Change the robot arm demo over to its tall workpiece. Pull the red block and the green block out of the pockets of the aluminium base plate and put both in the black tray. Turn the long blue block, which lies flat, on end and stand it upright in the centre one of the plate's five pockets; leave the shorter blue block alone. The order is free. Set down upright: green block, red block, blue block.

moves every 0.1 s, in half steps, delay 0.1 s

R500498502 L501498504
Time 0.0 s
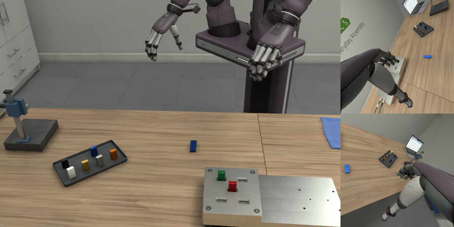C533 R489640581500600500422500438114t515476637i521609641m504609641r487610636l472611618e506547682 L571630515500600500578500562114t515524637i521391641m504391640r487390636l472389618e628538605

Lm500502500
Li498500500m500520499r500512501l500503502
R501498504 Li496500500m500553482r501549491l498528508
Li495500500m502566459r502571464l501567494
Li496500500m503550444r504561438l505576460
Lr502528448l507547439
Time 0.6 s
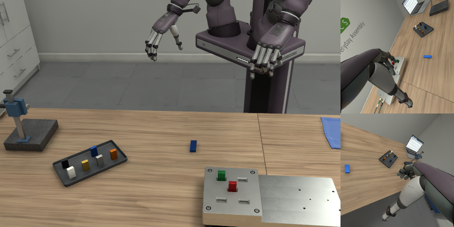C533 R489640581500600500422500438114t515476637i521609641m504609641r487610636l472611618e506547682 L571630515500600500578500562085t515525637i516391641m506459601r490462601l473456612e628538605

Lr501507475l504514453
Lm500501494r501501492l502498482
Lt500499500i500501500r500501495l501499494
R494498513 L495504495500496502500t500489502i500512500
R487498529 L486514480499492504500t500487502
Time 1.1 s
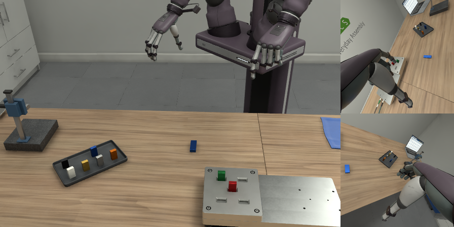C533 R489640582500600500422500438114t515476637i521609641m504609641r487610636l472611618e506547682 L571630515500600500578500562082t515525637i515391641m507465580r491468572l478469564e628538605

R473496553 L473528460499484506500t500485502i500512500
R459496578 L457544440497476509500i500512500
R448496598 L447556428498470511500i500512500
R442496610 L441564419498466513500i500512500
R439498616 L438568413498466514500t500496498i500512500
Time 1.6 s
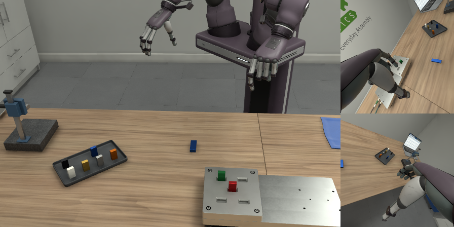C533 R481640595500600500422500437114t515476637i521609641m504609641r487610636l472611618e506544692 L563638504495600500568504573053t515507641i515413641m507465580r491468570l478469563e621540596

R439498618 L438570411496464515500t500490499i500512500
R439500618 L438570411496464515500t500489500i500512500
R439500618 L438570411495464515500t500489500i500512500
R439500614 L438570411495464515500t500491500i500511500
R442500610 L440570411496464515500t500492500i500505500
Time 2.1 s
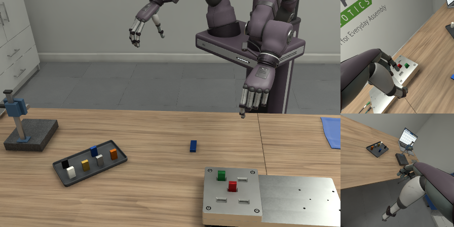C533 R468640618500600500422500437114t515476637i521609641m504609641r487610636l472611618e510541711 L550653485485599497547510588032t515494640i515431641m507465580r491468570l478469563e603548580

R451500594 L440572413496464515500t500493500i500504500
R466500571 L440574413496464515500t500493500
R477500545 L441576417496464515500t500492500
R488500526 L446578424496464515500t500499500i500504499
R492500514 L457570440496468513500t500490498i501513496m500500497r500499497l500499498
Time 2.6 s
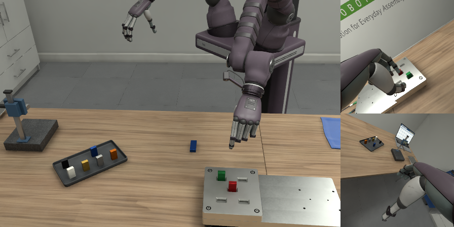C533 R460640634500600500422500437114t515476637i521609641m504609641r487610636l472611618e516539722 L536670465476597491519514597016t515482640i515438641m507465580r491468570l478469563e575569568

R497500509 L473556462495476509500t500496499i500504499m500500499r500500499l500499500
L484536480497484507500t501487498i501509497m500500497r500499497l500499498
L492522491496490503500t500502501i499491502m500500502r500500502l500501501
L497512496l500501501
hold
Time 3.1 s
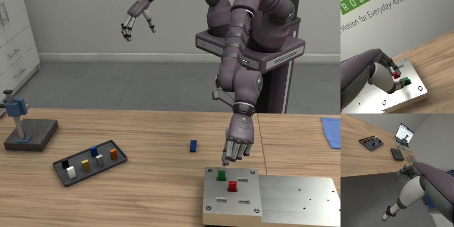C533 R459640635500600500422500438114t515476637i521609641m504609641r487610636l472611618e517539722 L532679459473595486507517598010t515477639i515440640m507465579r491468570l478469562e564580567

hold
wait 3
R503498504
L503496504
R503496504
hold
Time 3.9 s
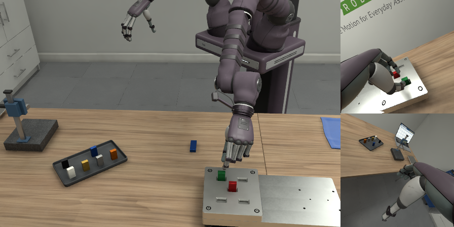C533 R459640635500600500422500438114t515476637i521609641m504609641r487610636l472611618e517539722 L532679459473595485506517598014t515479640i515437640m507465580r491468570l478469563e563580567

L502498502
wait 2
L495510495500500502500
L490524490
L488536490
L491540495
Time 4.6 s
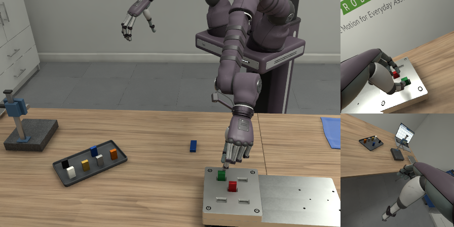C533 R459640636500600500422500438114t515476637i521609641m504609641r487610636l472611618e517539722 L531681458473595485506517598014t515479640i515437640m507465580r491468570l478469563e563582566

L498536498
L500532502
hold
L502510502
hold
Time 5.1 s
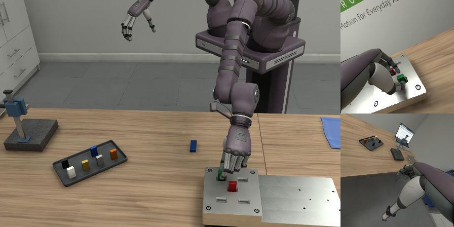C533 R459640635500600500422500438114t515476637i521609641m504609641r487610636l472611618e517539722 L530688458473595486506517598014t515479640i515437640m507465580r491468570l478469563e562587564

Lt500494500i500504500
hold
Li500504500
Lt500495500i500504500
Li500504500
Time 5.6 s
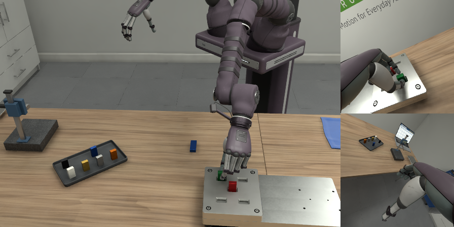C533 R459640635500600500422500438114t515476637i521609641m504609641r487610636l472611618e517539722 L530689458472595486506517598007t515474640i515440640m507465580r491468570l478469563e562588564

Lt500496500i500504500
Lt500496500i500505500
Lt500496500i500505500
Lt500499500i500501500
L500498502t500494498i501506497m500500498r500500498l500499499
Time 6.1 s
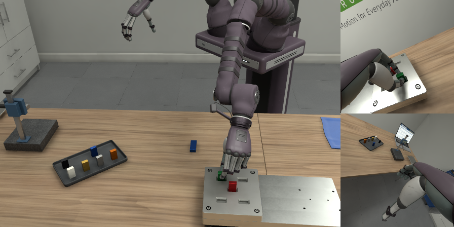C533 R459640635500600500422500438114t515476637i521609641m504609641r487610636l472611618e517539722 L530689458472595485506517598000t515470640i515445641m507465580r491468570l478469563e562588564

Lt501488496i502512495m500500496r500500496l500500497
Lt501484494i502515493
Lt501485495m500500496r500500496l500500497
Lt501485495m500500496r500499496l500499497
Li502514494m500500496l500499497
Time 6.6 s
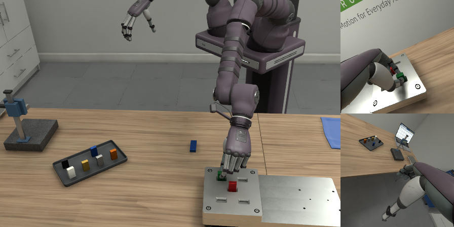C533 R459640635500600500422500438114t515476637i521609641m504609641r487610636l472611618e517539722 L530689458473595486506517598000t515468639i516447640m507465576r491468566l478468560e562588564

Lm500500496r500499497l500499497
Lm500500496r500499497l500499497
hold
Lm500499496r500499497l500499497
L500488502
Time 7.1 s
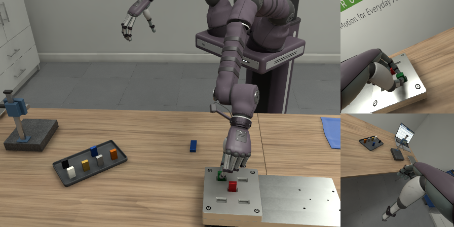C533 R459640635500600500422500438114t515476637i521609641m504609641r487610636l472611618e517539722 L530689458473595486506517598000t516468639i516447640m507465569r491466561l478467555e562588564

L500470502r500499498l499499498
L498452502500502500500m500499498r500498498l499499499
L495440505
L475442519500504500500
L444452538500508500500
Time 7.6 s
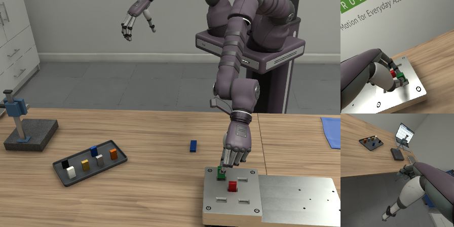C533 R459640635500600500422500438114t515476637i521609641m504609641r487610636l472611618e517539722 L529682458472595486507517598000t515468639i516447640m507463565r491463557l477465552e563582566

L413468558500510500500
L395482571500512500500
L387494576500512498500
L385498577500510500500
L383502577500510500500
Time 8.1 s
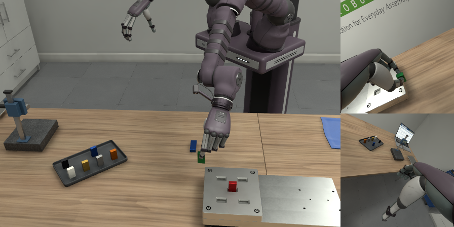C533 R459640636500600500422500438114t515476637i521609641m504609641r487610636l472611618e517539722 L513677468472595488513517598000t515468639i516447640m507463565r491463557l477465552e555580575

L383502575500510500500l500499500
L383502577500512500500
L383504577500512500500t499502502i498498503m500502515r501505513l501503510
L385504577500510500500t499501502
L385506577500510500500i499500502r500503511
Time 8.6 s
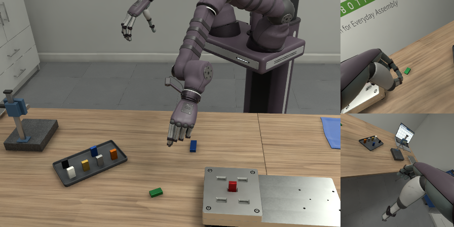C533 R459640636500600500422500438114t515476637i521609641m504609641r487610636l472611618e517539722 L488677484471595490521517596000t515463638i516452638m507464568r491465559l477465554e542584588

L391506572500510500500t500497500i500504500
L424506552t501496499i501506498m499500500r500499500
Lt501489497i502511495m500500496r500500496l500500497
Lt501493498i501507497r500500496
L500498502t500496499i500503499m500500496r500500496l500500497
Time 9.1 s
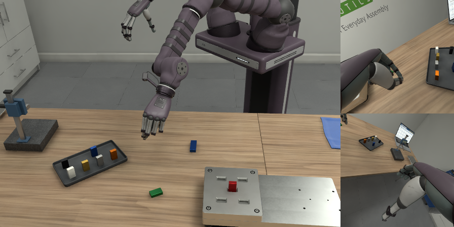C533 R459640636500600500422500438114t515476637i521609641m504609641r487610636l472611618e517539722 L469679497471595492527516595000t515463639i515453640m507465579r491468569l478468562e533591597

Lt500497499m500500496r500499496l500499497
L504500497500498502500t500499499i500502499m500500497
L508504486501494506500t500506500i500494500m500501500r500500501l500500501
L514512473502488510500t500517500i499484500m500501504r500501505l500501504
L521520456505482515500t500520500i499479500m499500506r500501506l500501505
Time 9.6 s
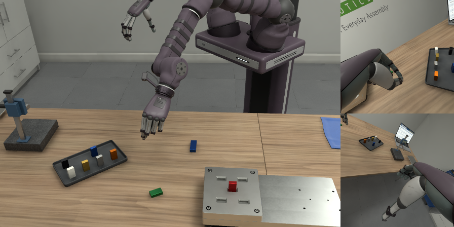C533 R459640636500600500422500438114t515476637i521609641m504609641r487610636l472611618e517539722 L468679496470595492526516595000t515465639i515452640m507465574r491467564l478467557e533591597

L525526443506476521500i500484500m500500503
L531530434506470525500m500500502r500500502
L530534430507468527500m500500501
L530538430507468529500
L530538430505468530500i500501500
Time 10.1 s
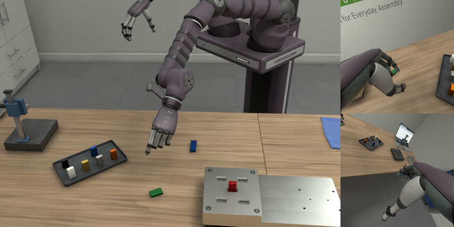C533 R459640636500600500422500438114t515476637i521609641m504609641r487610636l472611618e517539722 L473685483456589489504514599022t515485639i515431640m507465580r491468570l478468562e534602589

L532538429505468530500
L531538432505468528500
L529540432507468527500
L526544439507468527500
L523546447507468527500
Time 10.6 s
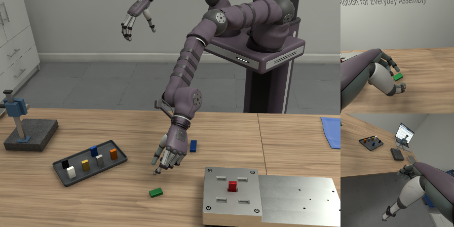C533 R459640636500600500422500438114t515476637i521609641m504609641r487610636l472611618e517539722 L478692469444581482481509598022t515485639i515432640m507465580r491468570l478468562e535615583

L520546462504472524500
L512538478503480520500
L507528491502486514500
L504516497
hold
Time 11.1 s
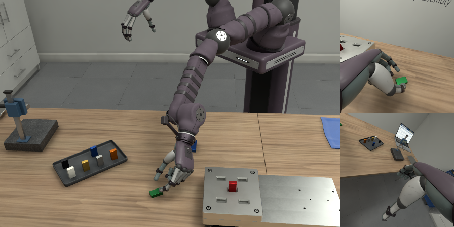C533 R459640636500600500422500438114t515476637i521609641m504609641r487610636l472611618e517539722 L481701461435571473462500593022t515485639i515432640m507465580r491468570l478468562e538633581

L502502502500498502500
hold
hold
hold
L504510501
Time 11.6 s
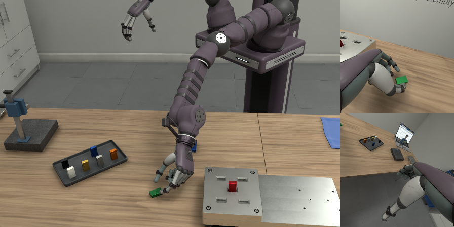C533 R459640636500600500422500438114t515476637i521609641m504609641r487610636l472611618e517539722 L481702461435571473461499592022t515485639i515432640m507465580r491468570l478468562e538634581

L504522501
L504532499
L502532500
L502522502
hold
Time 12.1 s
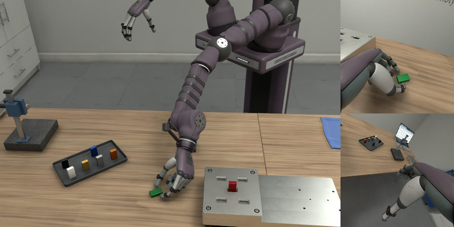C533 R459640636500600500422500438114t515476637i521609641m504609641r487610636l472611618e517539722 L481707461435571473461499592022t515485639i515432640m507465580r491468570l478468562e539638580

L502500502498498500500
Lt500496500i500505500
hold
L502500502500500500500
Lt499496500i500505500
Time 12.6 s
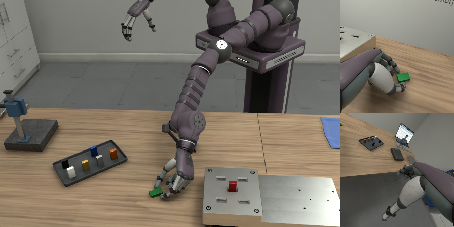C533 R459640636500600500422500438114t515476637i521609641m504609641r487610636l472611618e517539722 L481708461435571472460500592017t516482639i515436640m507465580r491468570l478468562e540641581

hold
Lt499496500i500505500
Lt499496500i500505500
Lt499496500i500505500
Lt499496500i500505500
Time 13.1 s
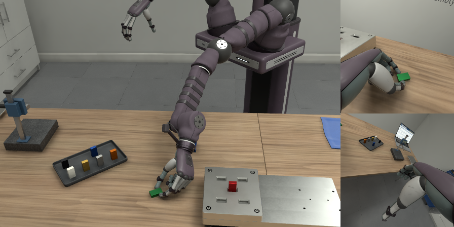C533 R459640636500600500422500438114t515476637i521609641m504609641r487610636l472611618e517539722 L481708461435571472461500592009t516478640i515442641m507465580r491468570l478468562e540640581

Lt499499500i500502499
Lt500494499i501507497m500500499r500500499l500500499
Lt500488497i501512495m500500496r500500496l500500497
Lt500484496i501515494
Lm500500496r500500496l500500497
Li502515494m500500496r500499496l500499497
